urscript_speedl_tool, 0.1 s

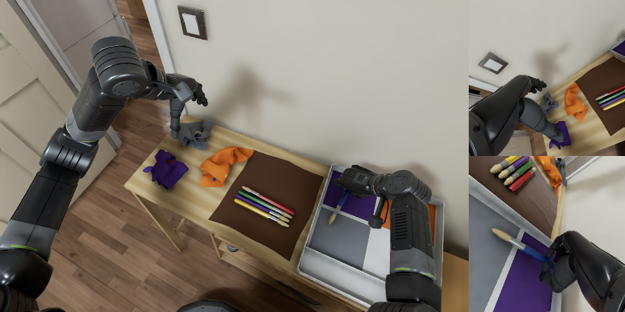R 320 737 383, 19 96 23, -78 0 63, 3, tips 17 33 106, 18 58 107, 7 44 67, -10 41 60, -21 41 54. L -127 429 426, 0 100 0, -47 0 -88, 96, tips 15 12 123, 21 -106 124, 4 -106 125, -13 -107 122, -28 -104 102. Base. Camera 1613, -4 81 58, 100 5 0

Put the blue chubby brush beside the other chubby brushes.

speedl(in_tool([0.000, -0.009, -0.032, 0.00, 0.00, 0.00]), a=5) # right
rq_move(252) # right
set_thumb([0.000, 0.000, 0.000]) # right
set_index([0.000, 0.000, 0.000]) # right
set_middle([0.000, 0.000, 0.000]) # right
set_ring([0.000, 0.000, 0.000]) # right
set_little([0.000, 0.000, 0.000]) # right
speedl(in_tool([0.000, 0.000, 0.000, 0.00, 0.00, 0.00]), a=5) # left
rq_move(0) # left
set_thumb([0.000, 0.000, 0.000]) # left
set_index([0.000, 0.000, 0.000]) # left
set_middle([0.000, 0.000, 0.000]) # left
set_ring([0.000, 0.000, 0.000]) # left
set_little([0.000, 0.000, 0.000]) # left
set_base([0.000, 0.000, 0.00])
